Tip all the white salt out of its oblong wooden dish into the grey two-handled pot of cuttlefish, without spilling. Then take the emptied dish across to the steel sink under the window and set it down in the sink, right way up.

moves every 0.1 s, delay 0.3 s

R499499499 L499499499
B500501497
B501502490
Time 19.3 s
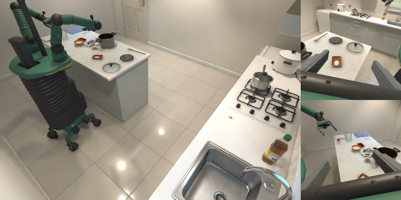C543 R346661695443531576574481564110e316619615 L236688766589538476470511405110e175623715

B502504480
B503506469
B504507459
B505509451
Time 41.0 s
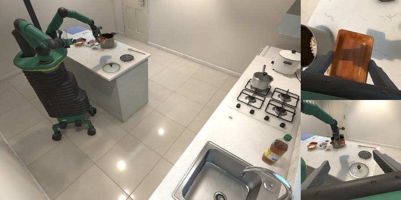C543 R341662613522531592597481483110e259619587 L345734780515592537486539409088e286631709

L505512457484497490500
L505512463485497491500
L503510473488498493500
L501507483491499495500
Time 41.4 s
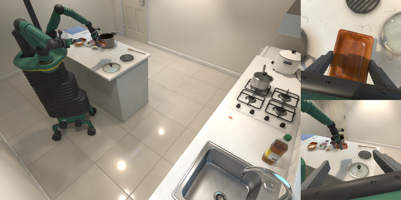C543 R341662613522531592597481483110e259619587 L348739759528595517495519402088e279625712

L500503492495499497500
L499500499
hold
hold
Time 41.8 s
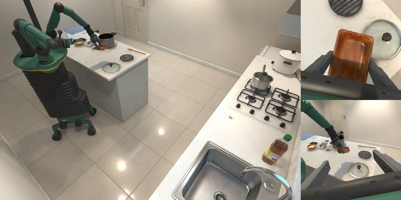C543 R341662613522531592597481483110e259619587 L350744745538593500499501400088e277623720

hold
B503498498
B507493496
B511488494
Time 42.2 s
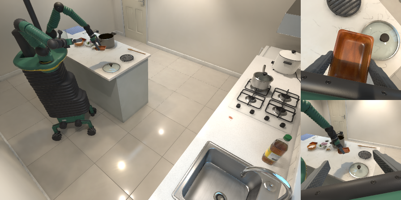C543 R341662613522531592597481483110e259619587 L350744745538592500500500400088e277623720

B516483491
B521479488
B525475486
B529471484
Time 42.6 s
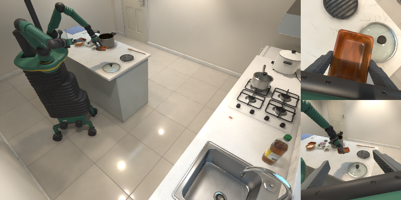C543 R344661610524532592596481482110e262619584 L355744742538592499498500400088e281624718

B533466482
B536463480
B539460479
B542457477
